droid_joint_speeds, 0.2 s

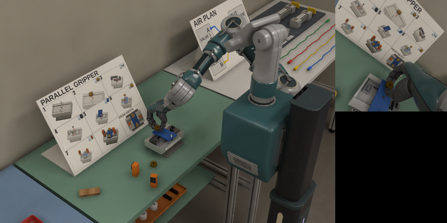R joints 105 32 -117 125 51 -72 105, 472 -21 76, -1 0 -100, 100 0 -1, 17, tips 15 30 124, 23 61 125, 6 62 125, -10 43 56, -22 42 51. Torso joints 624. Base. Camera -443 1046 1162, 51 -63 -59, -78 -63 0

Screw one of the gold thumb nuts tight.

[-0.19, -0.61, 0.29, -0.44, 0.78, -1.29, 1.66, 0.98, 0.000, 0.000, 0.000, 0.000, 0.000, 0.000, 0.000, 0.000, 0.000, 0.000, 0.000, 0.000, 0.000, 0.000, 0.000, -0.001, 0.000, 0.000, 0.00]
